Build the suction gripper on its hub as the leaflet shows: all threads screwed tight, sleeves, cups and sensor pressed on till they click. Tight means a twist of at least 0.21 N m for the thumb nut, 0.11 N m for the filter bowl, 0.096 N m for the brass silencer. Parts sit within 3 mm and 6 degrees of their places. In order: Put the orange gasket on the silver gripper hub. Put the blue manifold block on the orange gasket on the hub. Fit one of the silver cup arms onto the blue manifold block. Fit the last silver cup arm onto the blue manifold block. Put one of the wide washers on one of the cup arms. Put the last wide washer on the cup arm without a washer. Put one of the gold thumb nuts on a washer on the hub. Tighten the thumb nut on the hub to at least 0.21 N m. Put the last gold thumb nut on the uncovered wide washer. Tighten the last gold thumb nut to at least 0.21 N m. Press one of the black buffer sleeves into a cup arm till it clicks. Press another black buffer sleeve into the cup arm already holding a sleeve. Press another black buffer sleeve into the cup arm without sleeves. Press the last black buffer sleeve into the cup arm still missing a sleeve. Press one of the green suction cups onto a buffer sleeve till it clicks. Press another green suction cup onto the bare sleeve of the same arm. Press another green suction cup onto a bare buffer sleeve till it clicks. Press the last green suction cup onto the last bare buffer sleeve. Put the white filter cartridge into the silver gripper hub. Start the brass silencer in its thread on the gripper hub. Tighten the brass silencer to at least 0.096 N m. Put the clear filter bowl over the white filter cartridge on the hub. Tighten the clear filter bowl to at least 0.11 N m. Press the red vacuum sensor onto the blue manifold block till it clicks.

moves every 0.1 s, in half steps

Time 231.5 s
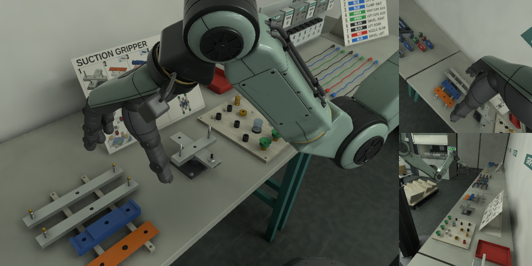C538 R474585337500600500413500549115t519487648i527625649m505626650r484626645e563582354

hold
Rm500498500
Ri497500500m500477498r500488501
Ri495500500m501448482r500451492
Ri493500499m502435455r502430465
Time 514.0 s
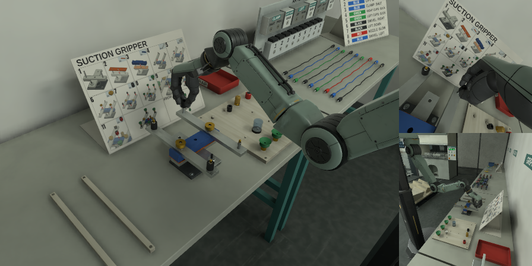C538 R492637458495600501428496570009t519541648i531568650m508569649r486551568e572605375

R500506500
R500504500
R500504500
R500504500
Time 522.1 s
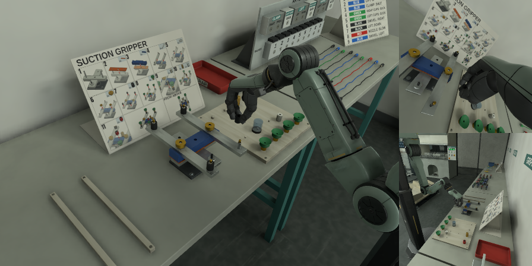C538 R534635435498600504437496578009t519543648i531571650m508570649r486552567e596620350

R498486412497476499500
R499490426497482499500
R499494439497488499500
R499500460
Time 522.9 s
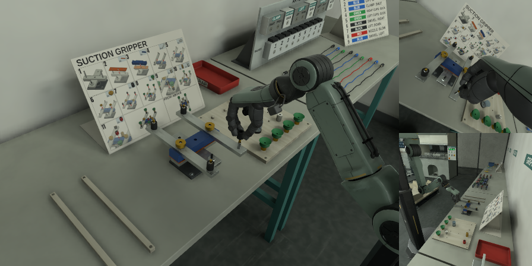C538 R533634418498600503428497570009t519543648i531571650m508570649r486552567e602622339

R500504500
R500504500
hold
hold
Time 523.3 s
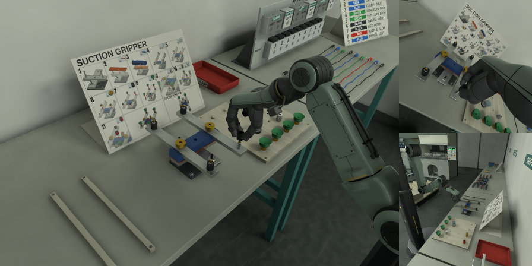C538 R533635418498600502428497570009t519543648i531571650m508570649r486552567e602622338

R502508499501500502500
R504516498500498504500
R502516499
R500510500501500502500
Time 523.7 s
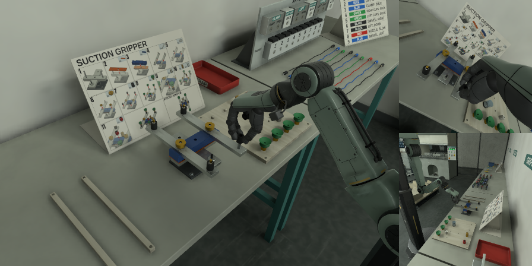C538 R534638418496600502428496569009t519543648i531571650m508570649r486552567e604622336

R500508500t504515495i498490496
R499506498
R500504500
R500504500
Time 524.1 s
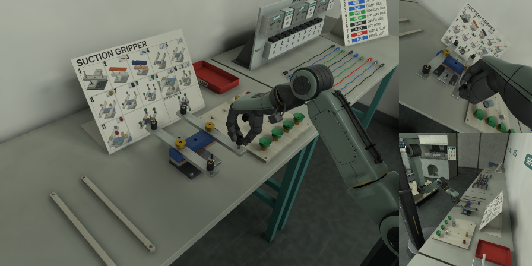C538 R533639418496600503428495569009t520543648i531571650m508570649r486552567e605622335

R500504500
R500506500
hold
hold
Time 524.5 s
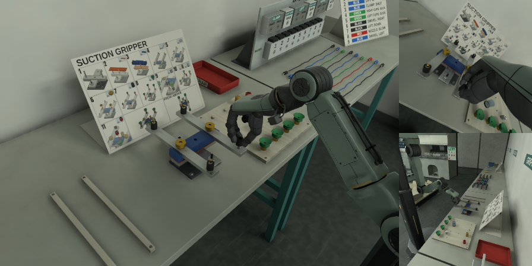C538 R533640418496600503428495569009t520543648i531571650m508570649r486552567e605622335

hold
R500512500t504523492i497486495m499491496r500499501
R500524500t504524491i497485495m499490496
R500526500t504525490i497485494
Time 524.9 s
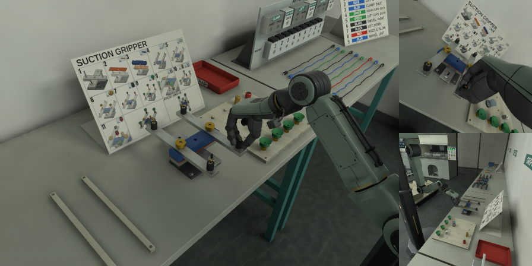C538 R533644418496600503428495569008t519543648i530571650m507569649r486551568e605622334

R502522499
R502522499
R500528500
R500528500t503525490i498487496m500490495
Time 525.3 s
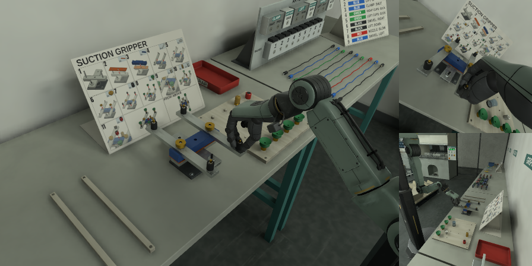C538 R533645418495600504428494569007t520543648i530570649m507568649r486551568e606622333

R500524500
R500516500
R500508500
R499500498
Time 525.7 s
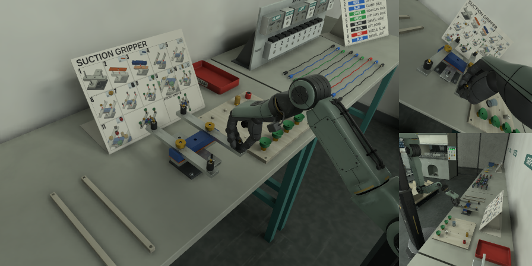C538 R534645418496600503428495569007t520543648i531570650m507569649r486551568e606622333

R499496498
R500494500
hold
hold
R500500500
